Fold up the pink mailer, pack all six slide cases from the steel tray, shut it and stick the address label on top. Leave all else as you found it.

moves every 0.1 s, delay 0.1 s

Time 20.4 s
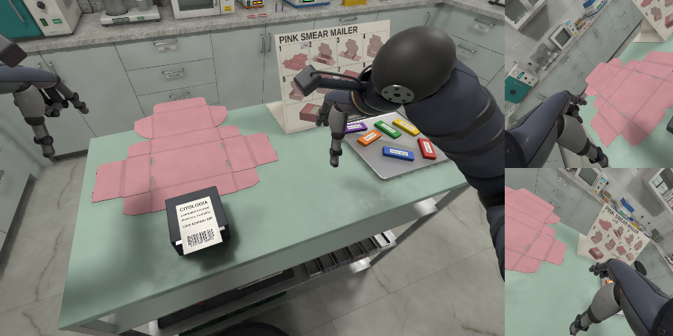C549 R538576335500600500500500600096t515488623i521606624m504606625r487607622l472604602e604573300 L416565330500600500500500400072t515512623i516395624m506457575r490460567l479462562e375576272 E500549

Ri495500500m501444468r501440477l505454502
Rm502456454r502443452l507438477
Ri498500500m502480462r506470449l506455454
Rm501495481r502493473l504484459
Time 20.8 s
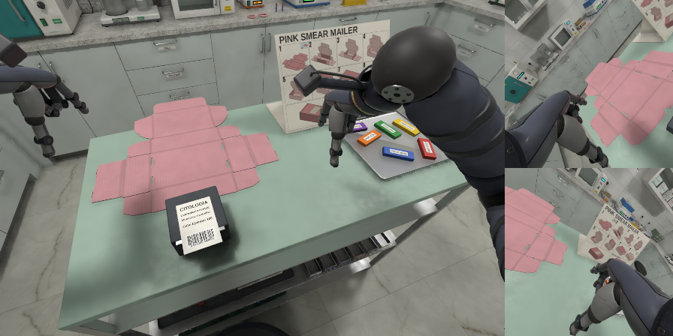C549 R538576335500600500500500600074t515488623i516604624m505548594r489546597l474555602e604573300 L416565330500600500500500400072t515512623i516395624m506457574r490460566l479461560e375576272 E500549

Rr500500493
Rr500500496l501500495
R495501502500497500500t500502501i500498501m500500499l501501498e500497501 L499502504500503500500t500494501i499511501e497499495
R483503508500490500500t500509503i500491503m500500498l501501498e499490503 L495509516502509499500t500488501i499517499e491497485
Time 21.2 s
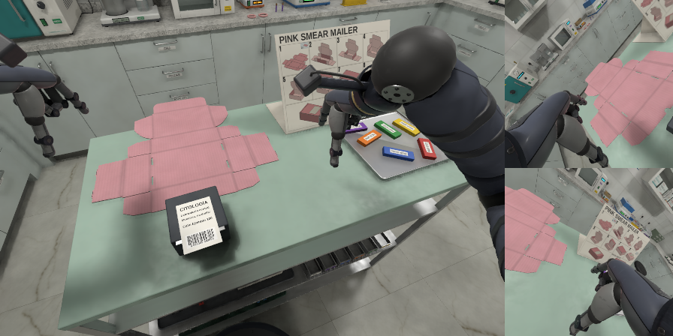C549 R538576335500600500500500600072t515488623i515606624m506543575r491540569l479538561e604573300 L416565330500600500500500400072t515512623i516395624m506457574r490460566l479461560e375576272 E500549

R473505513500484500500t500503501i500497501m500500499l500501499e498485506 L491515525503515498500t500488501i500515496e488495478
R468506515500482500500t500499499i500502499e494489508 L489518527503517498500t500489498i501513485e491499481
R468506516500482500500t500496499m500500501e488497509 L490518526503517498500t500489492i501510485
R469506515500482501500i500504499 L493517527503517498500t501487483i500503492
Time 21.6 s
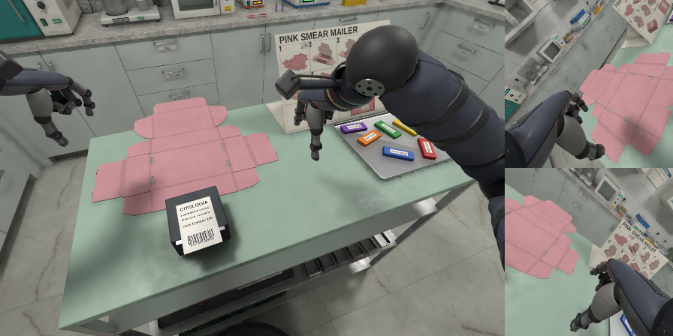C549 R526578341501600500476500597066t515491624i515600626m506543574r491540566l479539560e603568302 L413571341502600503478503402043t515496623i516419614m506457574r490460566l479461560e371575266 E500549

R469507514500482501500 L495517528504517498500t501489490i500500501
R469508513500481501500 L496518527504517498500t499490500i501510496m500500498r500500498l500499498e511516511
R469508512501481500500 L495519526504517498500t499501499i500502497m500499500r501500500l500499500e514516515
R468507513501482500500 L494519526503517498500t499499498i500502500m500499500r501500500l500500499
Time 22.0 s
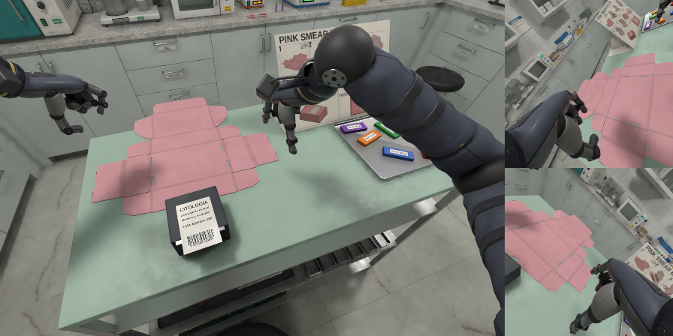C549 R513581347500600499451501587069t515489624i515603625m506543574r491540566l479539560e595569306 L411579352507600506454509412025t516482614i516426608m506457573r490460565l479461559e374580269 E500549

R468506514500482501500 L493518526503517499500t500503493i499495500m500500501r500500501l500500501
R468506515500482501500 L493518525504517499500t500501496
R469505516501482501500 L493518524504517498500
R469505516501482501500 L493518525503517498500
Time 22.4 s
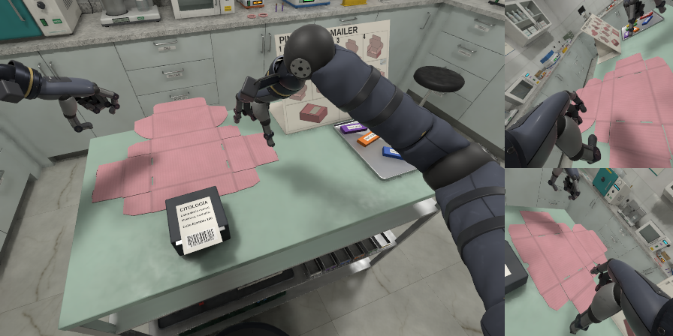C549 R498584353500600500429501570069t515489624i515603625m506543574r491540566l479539560e585570310 L408587364512599509433514427030t516484607i516422608m506456574r490460566l478461560e380584276 E500549

R470505515500482500500 L493519527503517499500
R469504515500482500500 L493523528504517499500
R469504514501483501500 L494530526503515499500
R469506513501483501500 L495539519502511499500
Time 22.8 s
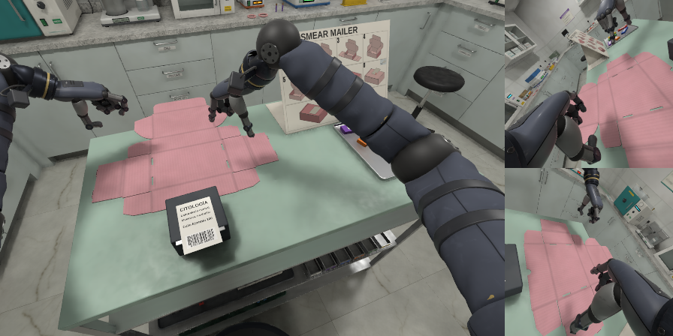C549 R485586360500600500412501548069t515489624i515603625m506543574r491540566l479539560e572569314 L405597376517598509417519447030t515484607i516422607m506456574r490460566l478461560e388581288 E500549

R469507512500482500500 L497546511502507500500
R467509511500482500500 L499549505
R467516509501484500500 L500542501
R469529504501489501500e473498499 L501523499500500500500
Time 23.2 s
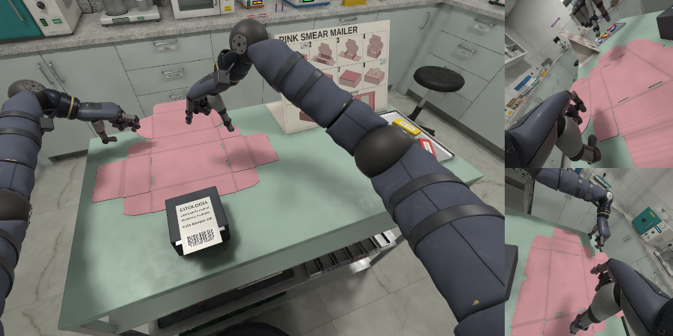C549 R471590365500600499403500523069t515489624i515603625m506543574r491540566l479539560e556567316 L404617380518598509413521455030t515484607i516422607m506456574r490460566l478461560e395582294 E500549

R475540499501494501500e486500499
R485546498e494503500
R493550497e500507500
R497551498e501507500
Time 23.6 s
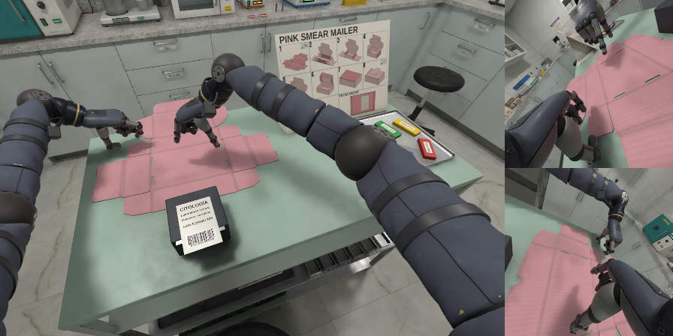C549 R461608365500600500401500515069t515489624i515603625m506543574r491540566l479539560e547567316 L405620380519598509413521455030t515484607i516422607m506456574r490460566l478461560e396584294 E500549

R499546499e501506499
R500531500e498504500
R500519499500500500500
R501514500
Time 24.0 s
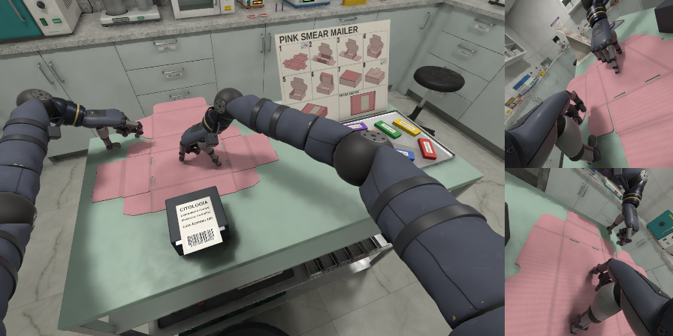C549 R460624365500600500401500515070t515488623i515603625m506543574r491540566l479539560e547569315 L405620380518598509413521455030t515484607i516422607m506456574r490460566l478461560e396584294 E500549

R502517500
R502518500t500502501 L499502502
Rt501503501i501501500
hold
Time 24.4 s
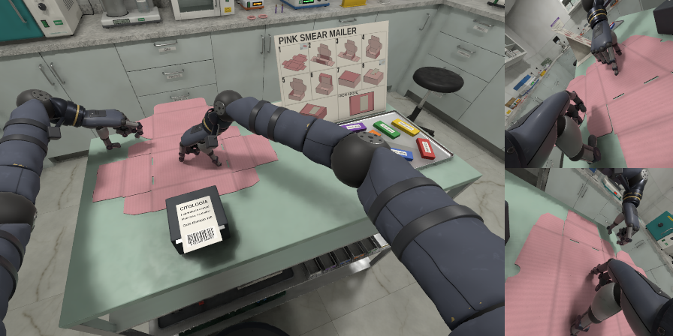C549 R459624366499600501401499515071t514487623i514603625m506543574r491540566l479539560e546570316 L404619380518598510413521455030t515484607i516422607m506456574r490460566l478461560e396584295 E500549

Rt502504502i501502500
Rt502505502
hold
Ri502502500 L499503504
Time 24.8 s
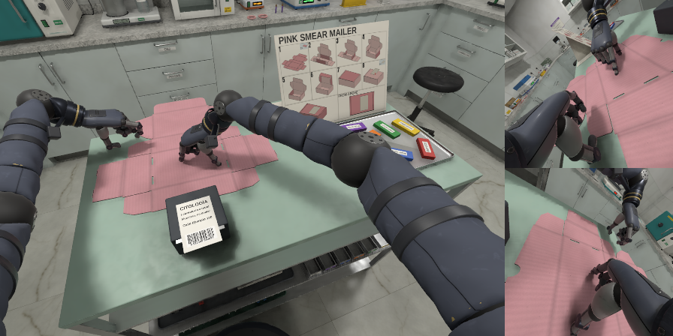C549 R459624366499600501401499515071t514487623i514603624m506543574r491540566l479539560e546570316 L404619380518598510413521455030t515484607i516422607m506456574r490460566l478461560e396584295 E500549

Rt503506502 L499504505
L499504505
Rt503507502i502502500
L499502503
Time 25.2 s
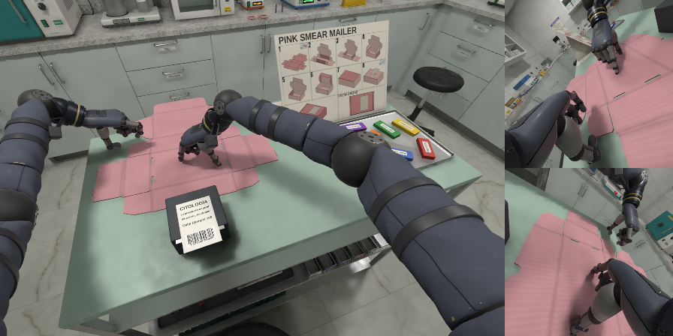C549 R460624366500600501401499515071t515488623i515604624m506543574r491540566l479539560e546570316 L404620381518598510413521455030t515484607i516422607m506456574r490460566l478461560e396583296 E500549

hold
L499503503
Rt503508503 L500509502
L501516502
Rt503509503 L501520503
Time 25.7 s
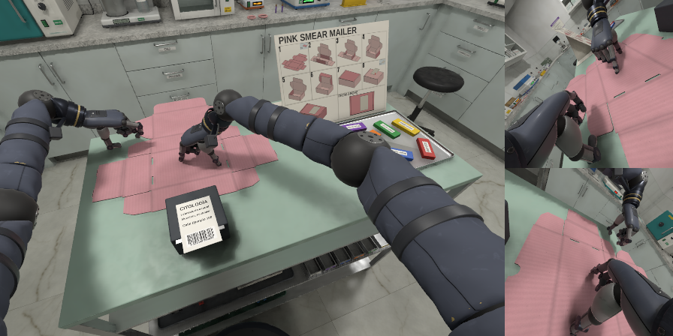C549 R460624366500600501401500515071t515488623i515604624m506543574r491540566l479539560e545570316 L404621381518598510413521455030t515484607i516422607m506456574r490460566l478461560e396584296 E500549

Ri502501500 L501519503
L504513504
L507506505
L508506505
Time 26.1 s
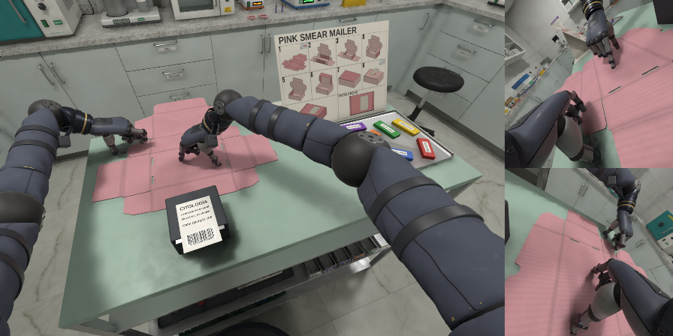C549 R460624366500600501401500515071t515489623i515605624m506543574r491540566l479539560e545570316 L405627381518598510413521455030t515484607i516422607m506456574r490460566l478461560e398585296 E500549

Rt503509502 L507505505
Ri501499500 L506503504t501500500
Rt503509503 L505501503
Rt501510503i500494502m500500499 L505495503t502498499
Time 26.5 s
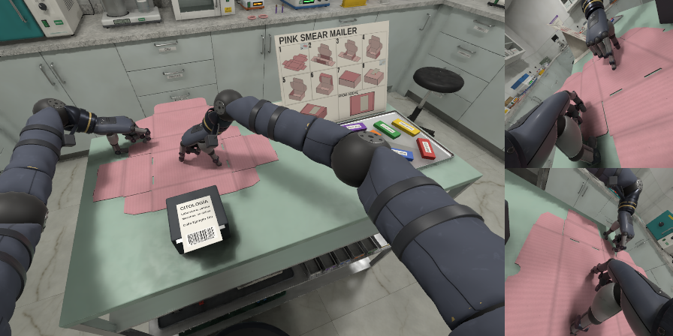C549 R460624366500600501401500516071t515488623i515605624m506543574r491540566l479539560e546570316 L407626382518598510413520455032t515486608i516422607m506456574r490460566l478461560e399586296 E500549

Rt501514504i500488504m500500497r500500497l500500497 L506488504
Rt500512503i500490503 L508482506t503496498
Rt501510503i501493502m500500497r500500497l501500497 L512480507
Rt501508502i501495501m500500497r500500497l501501498 L517480507t503496498
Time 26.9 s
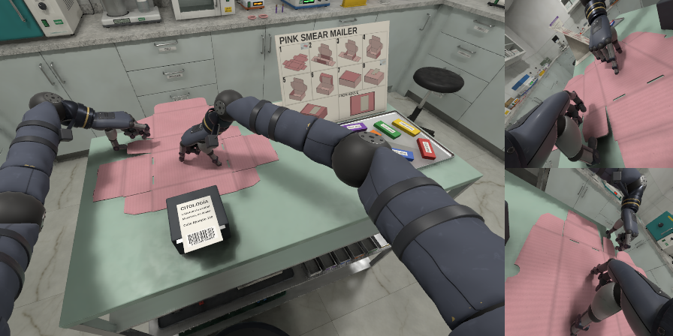C549 R460624366499600501401499515071t514487623i514603625m506543572r491540564l479539558e546570316 L408622382518598510413520455033t514487608i516422607m506456574r490460566l478461560e398585296 E500549

Rt501507502i501497501m500500497l500501498 L522483508t503496498
Rt501506502i501497501r499501498 L525489509
Rt502506502i501498501r499501500 L527495510
Rt502505502m500500501l500500501 L527500510t504501500
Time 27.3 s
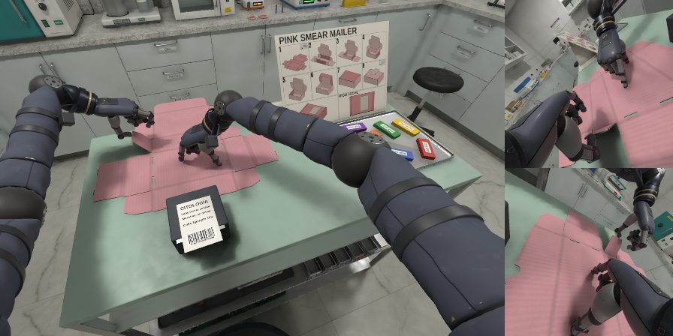C549 R460624366499600501401499515072t513487622i514603624m506543569r491540561l479540555e546570316 L414612384518598510413521455029t515483606i516422607m506456574r490460566l478461560e399584298 E500549

Ri501498501m500500502r500500502l500499502 L525505509
Rt502506502i501497501m500500503r500500502 L525510509t504503501
Rt501510503i501492502m500500501r500501500l501500500 L525514509t503504501
Rm500500497r500501498l501501498 L523514510t500503500
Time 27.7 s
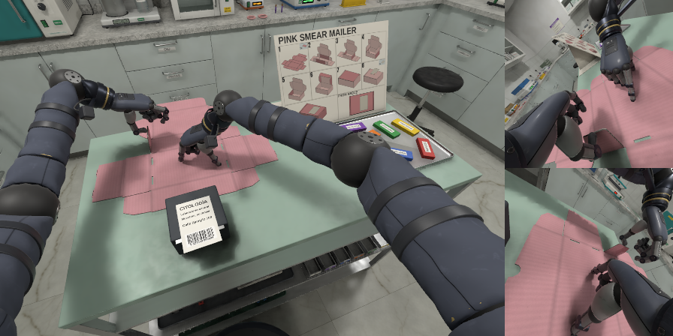C549 R459624366499600501401499515072t513487623i514604624m506543570r490540562l478540556e545570316 L425610387518598510413520455027t518481606i516422607m506456574r490460566l478461560e403585300 E500549

Rr500500497 L519517510e508503503
Rt501508502i501494502m500500497r500500497l500500498 L513520509t498502500
Rt502507502i501495502m500501498r500501498 L508521508
Rt502506502i501496502m500501500r500501500 L507521507t498502500
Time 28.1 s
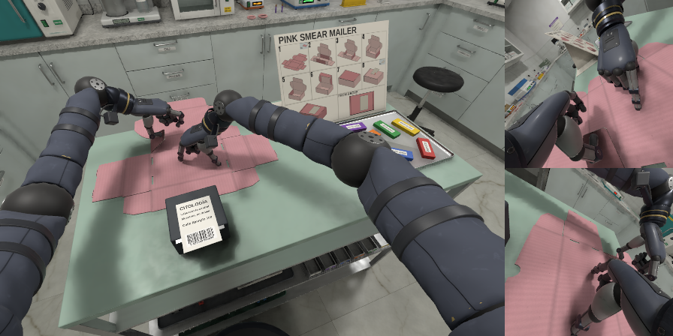C549 R459624366499600501401499515072t513487623i514604624m506543567r490541560l479540554e546570316 L435617390518598510413521455030t518484607i516422607m506456574r490460566l478461560e407587301 E500549

Rt502505502i501497501m500500502r500500502l500500501 L507518506
Ri501498501l500500502 L504512504t499500500
Rt501507502i501497501m500500502 L500503502t499500499
L491483498
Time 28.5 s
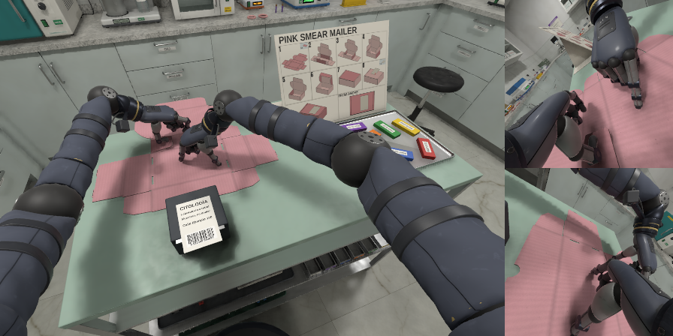C549 R459624365499600501401499515072t514486622i514603625m506544568r490541560l478540554e546570316 L438623391518598510413521455032t516486607i516422607m506456574r490460566l478461560e410588302 E500549

Rt501508502i501496501 L482466494t499500499
Rt501510503i501494502m500500499r500500499l501500499 L474462490
Rt501508503i501495502 L469468486t500499500
Rt501507502i501496501 L464479483t501500500
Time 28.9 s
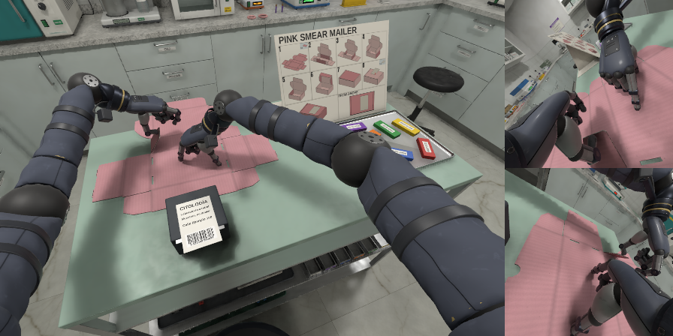C549 R459624365499600501401499515073t514487622i514604624m506544569r490541561l478540556e546570316 L433613389518598510413521455031t515485607i516422607m506456574r490460566l478461560e404586300 E500549

Rt501508503i501495502r500500501 L463490479
Ri501495502r499500500 L468498471
Rt501507502i501497501 L477502463
Rt501506502i501497501 L489509458
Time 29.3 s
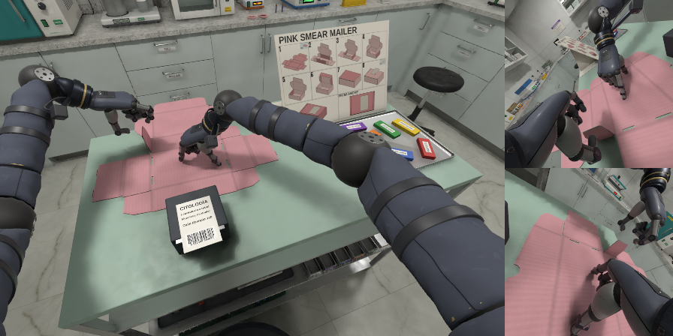C549 R459624365499600501401499515072t514487622i514603625m506544568r490541561l479540555e546570316 L418604379518598510413521455031t516485607i516422607m506456574r490460566l478461560e394587291 E500549

Ri501498501m500500501r500500501l500500501 L499515455
L504518455
Rt502506502i501499501m500500502r500500502l500500501 L505519456e481512452
Rt502508502i501496501m500500501r500500501 L505519457
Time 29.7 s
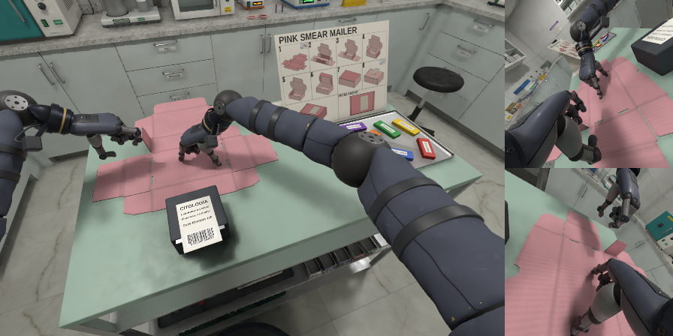C549 R459624366499600501401499515072t514486622i514603624m506544569r490541561l478540555e546570316 L415609357518598510413521455031t516485607i516422607m506456574r490460566l478461560e383595272 E500549

Rt501510503i501494502m500500499r500500499l501500499 L506519458
Ri501494502m500500497r500501497l501500498 L508519458
Rt501509503i501496502 L509517461
Rt501507502i501497501m500500499r500500499 L506511477
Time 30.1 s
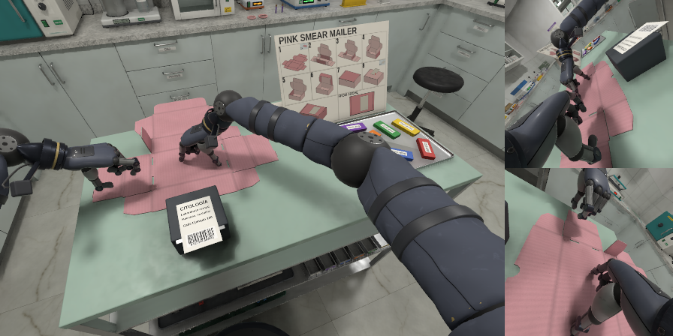C549 R459624366499600501401499515072t514486622i514603625m506544568r490541561l479540555e546570316 L418616337518598510413521455031t516485607i516422607m506456574r490460566l478461560e377598251 E500549

Ri501498501m500500501r500500501l500500501 L502505494
Rt502506502m500500502
Rr500500502
L499504503
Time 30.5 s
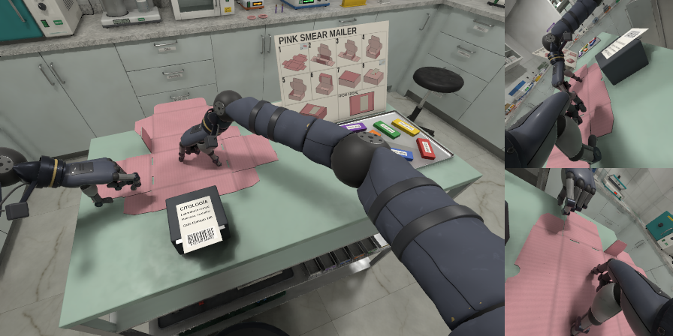C549 R459624366499600501401499515073t513486622i514603624m506544568r490541560l479540555e546570316 L419619330518598510413521455031t516485607i516422607m506456574r490460566l478461560e376599244 E500549

Rt501510503i501493502r500499500 L499510503
Rt501512503i501491502m500500497r500500498l500500499 L499518504
Ri501491503r500500497l500501498 L500522504
Rm500500497l501501498 L502521503
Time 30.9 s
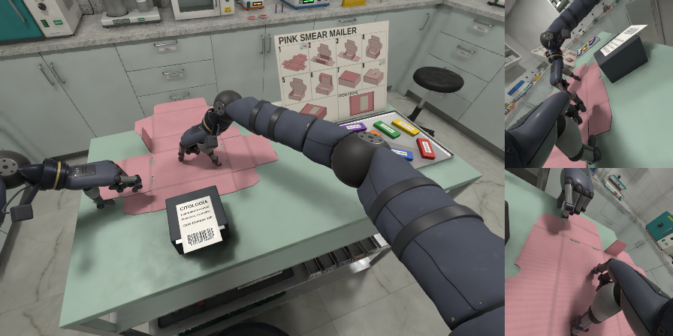C549 R459624366499600501401499515072t514487623i514604624m506544568r490541561l478540555e546570316 L419622330518598510413521455031t516485607i516422607m506456574r490460566l478461560e377600244 E500549

Rt502510503i501493502m500501497r500501498l501501498 L505513503
Rt502508503i501495502m500500499 L508506504
Rt502507502i501496501m500500501r500500501l500499501 L509505505
Rt502506502i501497501m500499503l500499502 L507504505
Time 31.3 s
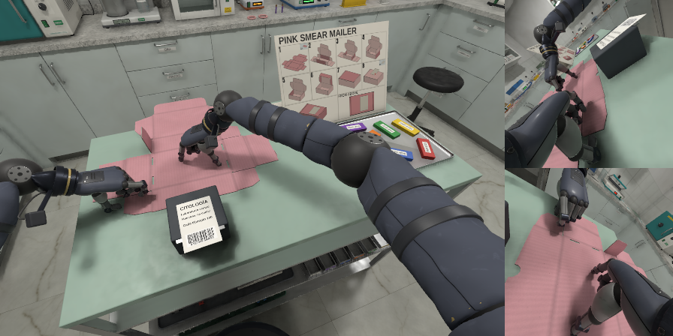C549 R459624366499600501401499515072t513487623i514604624m506545565r490542558l479541552e546570316 L421627331518598510413521455030t516484607i516422607m506456574r490460566l478461560e379602244 E500549

Rt502505502m500500504r500499503l500499503 L504502504
Ri501498501 L503500504
Rt502505502m500500503r500500503l501499502 L504494504
Rr500500502l501500502 L505488504t500498499
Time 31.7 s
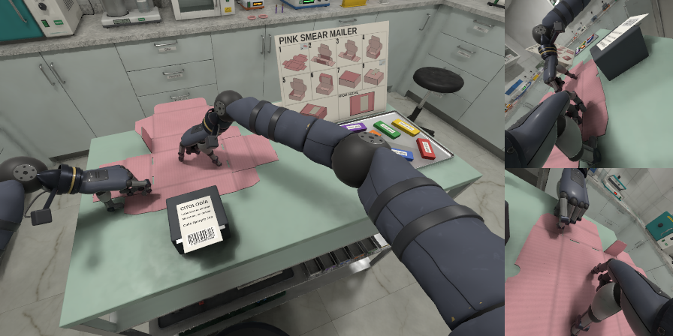C549 R460624366499600501401499515073t513487622i514604624m506544569r490541561l478540555e546570316 L423626332518598510413520455032t516486608i516422607m506456574r490460566l478461560e379602245 E500549

Rt501506502i501497501m500500502r500500502 L508482504t500497499
L511479506t500496498
Rt501508503i501495502m500500499r500500499l500500499 L516480508t501495498
Rt502510503i501493502m500500497r500500497l500500498 L521483509
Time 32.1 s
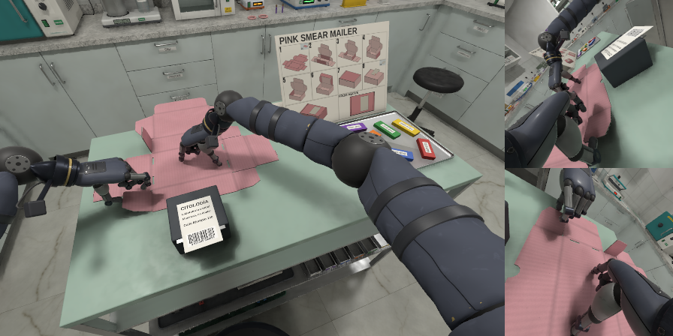C549 R460624366499600502401499515073t513486622i514604624m506544571r490541563l479540557e546570316 L425620332518598510413520455033t515487608i516422607m506456574r490460566l478461560e378600247 E500549

Rt502509503i501495502l500500498 L525489509
Rt503507503i502497501 L527495511t500497499
Ri502499501 L529501512
Rt503506502m500500501r500500501l500500501 L528505513t501500500
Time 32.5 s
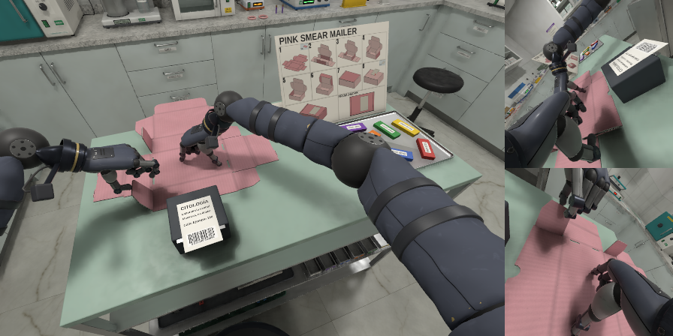C549 R460625366499600502401499515072t513486622i513602624m506544568r490541561l479540555e546570317 L433611335517598510413520455028t516482606i516422607m506456574r490460566l478461560e379599255 E500549

Rt502505502i501499501m500500502 L526510512t501502501
Rt502507502i501496501 L524513510t500504501
Rt502511503i501492502m500500499r500500499l500500499 L521517508t499506502
Rt502513504i501489503m500500497r500501498l500501498 L518517508t499504501
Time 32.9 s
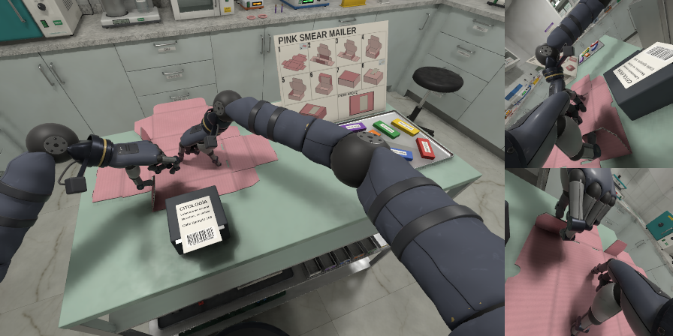C549 R459624365499600501401499515073t513487622i514604624m506544570r490541562l478540556e545570316 L445612338518598509413520455028t517482606i516422607m506456574r490460566l478461560e384603261 E500549

Rt502511503i501492503r500500497 L513519507
Rt502509503i501494502m500500497r500501498l501501498 L509520506t500502500
Rt502507502i501495501m500500499l501500500 L507519506
Rt502508503i501494502m500500501r500500501 L505516505
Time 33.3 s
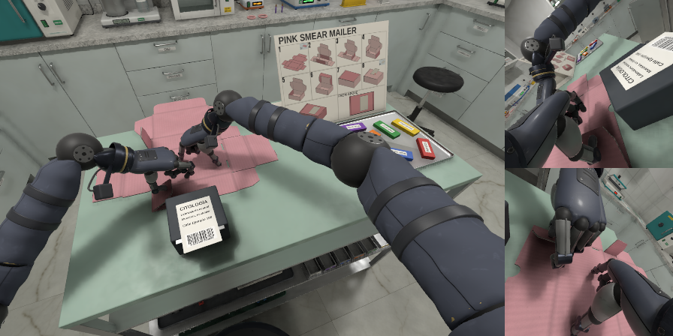C549 R459624365499600501401499515072t513487623i514604624m506544567r490541559l478541554e545570316 L451619340518598509413521455031t516485607i516422607m506456574r490460566l478461560e388607262 E500549

Rt502512503i501490503m500500501r499500501 L503511504
Rt502510503i501493503m500500499r499500499l500500499 L500503503
Rt501507503i501495502m500500499r500500499l500500499 L492483500t500499500
R503517501t501506502i501496501m500500501r500500501l500499500 L482465496
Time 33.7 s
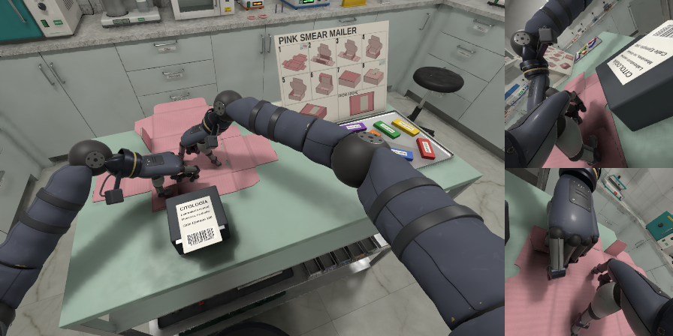C549 R459624366499600501401499515072t514487622i514604624m506544567r490541560l479541554e546570316 L453624341518598510413521455032t516486607i516422607m506456574r490460566l478461560e389608262 E500549

Rt502506502i501497501m500500502l500499502 L473461496
Rt502508502i501495501m500500503r500500502 L466467497e484483497
Rt502509503i501494502m500500501 L458478499
Rt502507503i501495502 L452489501
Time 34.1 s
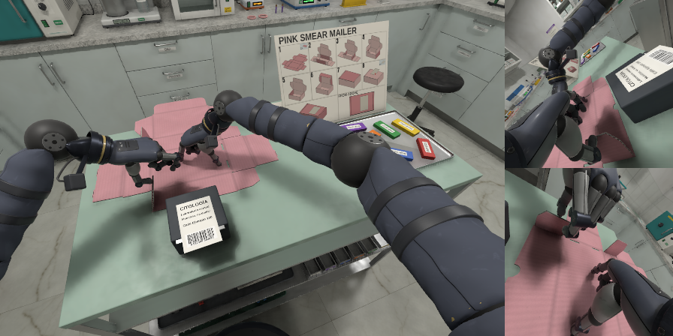C549 R459624366499600501401499515073t514486622i514604624m506544568r490541560l478540555e546570316 L442608338518598510413521455031t516485607i516422607m506456574r490460566l478461560e382601261 E500549

Rt502506502i501496501 L450498504
Ri501497501m500500501r500500501l501500501 L452505508
Rt502510503i501494502 L455513512
Rm500500499r500500499l500500499 L458519515
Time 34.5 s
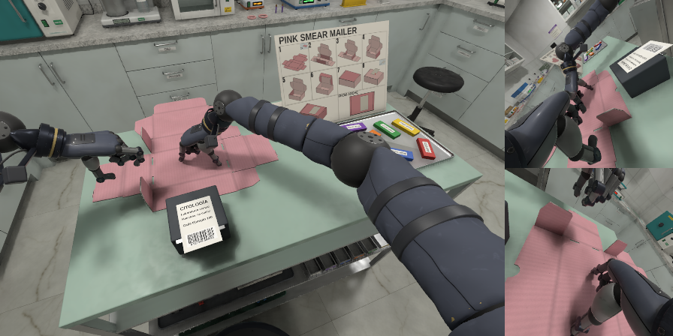C549 R459624366499600501401499515073t514486622i514603624m506544569r490541561l478540555e546570316 L422605338519598510413521455031t516485607i516422607m506456574r490460566l478461560e377596256 E500549

Rt502509503m500500498r500500498l500501498 L458523516
L457524517
Rt501510503i501493502m500500498r500501498 L457524516
Rl500500499 L460521515
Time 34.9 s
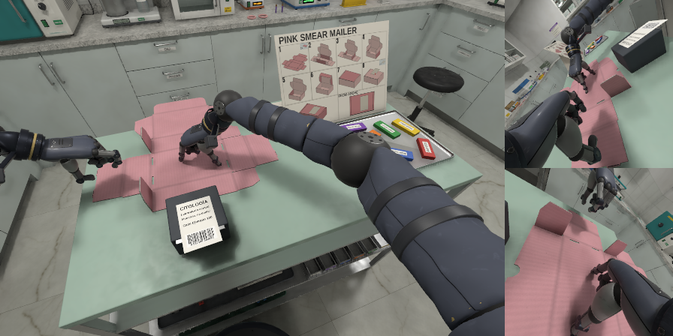C549 R459624366499600501401499515072t514487622i514603624m506544568r490541560l478541554e546570316 L403614344519598510413521455031t516485607i516422607m506456574r490460566l478461560e377595258 E500549

Rt501509503i501494502 L475514510
Rt502508503i501495502
Rt502507502i501496501m500500501r500499501l501500501
Rt502506502i501497501m500500502r500499502
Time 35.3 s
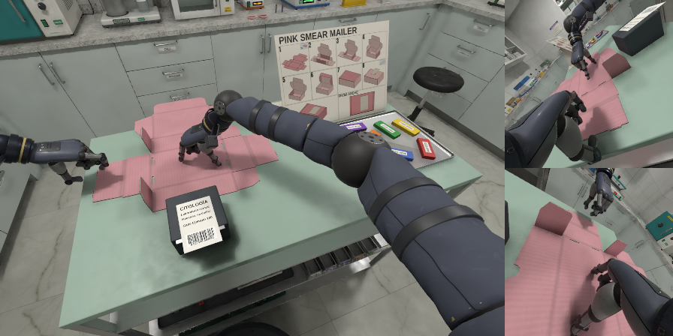C549 R460624366499600501401499515072t514487622i514604624m506544566r490542559l478541553e546570316 L392619347519598510413521455031t516485607i516422607m506456574r490460566l478461560e377594261 E500549

Rt502508503i501496502m500500503r500499502l501499502 L500503503
Rm500500501 L500510503
L501517504
Rt501509503i501494502m500500499r500501499l500501499 L502521504
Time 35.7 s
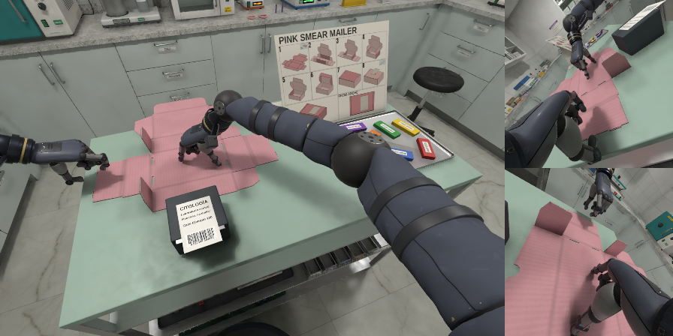C549 R459624366499600501401499515072t514487622i514604624m506544569r490541561l479540555e546570316 L392620347518598510413521455031t516485607i516422607m506456574r490460566l478461560e378594261 E500549

Rt502508503i501495502 L502520504
Rt502506502i501496501 L506513505
Rm500500501r500499501l500500501 L509506506
Rt502510503i501493502 L511505506
